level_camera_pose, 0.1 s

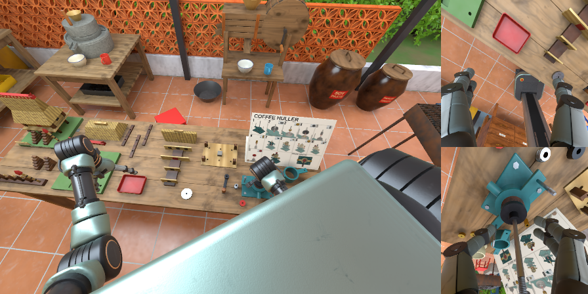R 198 779 319, 21 95 24, -61 -6 79, 64, tips 0 -41 145, 12 40 146, -12 40 147. L -429 669 269, 0 100 0, 90 0 44, 126, tips 0 75 145, 12 -74 147, -12 -74 147. Base. Head -26 57. Camera 1680, 0 84 54, 100 0 0
R549695330521595524439494579064t500500500i500500500m500500500 L393667317500600500590500544126t500500500i500500500m500500500 B500500500 E500500

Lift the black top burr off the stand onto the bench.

R550698330522594526437493577065t500501500 L392667317500600500590500544126
